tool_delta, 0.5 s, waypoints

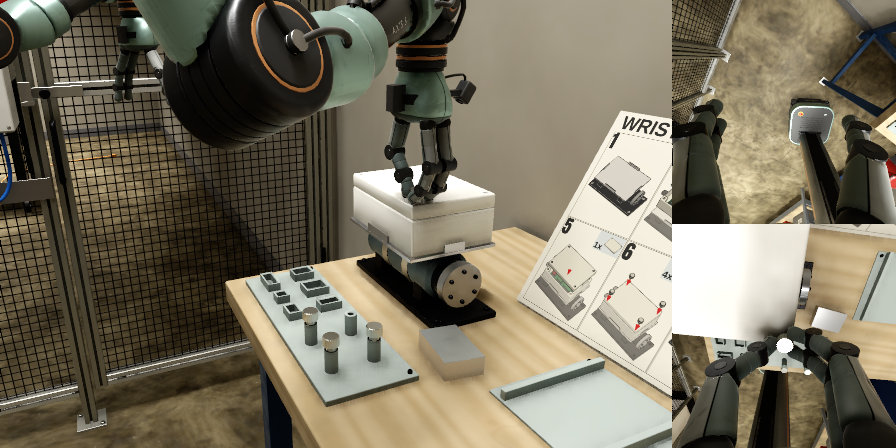R 99 206 691, 0 100 1, 54 1 -84, 9, tips 0 -15 145, 12 12 146, -12 10 146. L -382 141 1145, 0 100 0, 82 0 -57, 126, tips 0 75 145, 12 -74 147, -12 -74 147. Base. Camera 384, 0 34 94, 100 1 0

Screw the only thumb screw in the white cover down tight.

R501501500500500584491t500515494i500490496m500490496 L500500500500500500500 B500500500
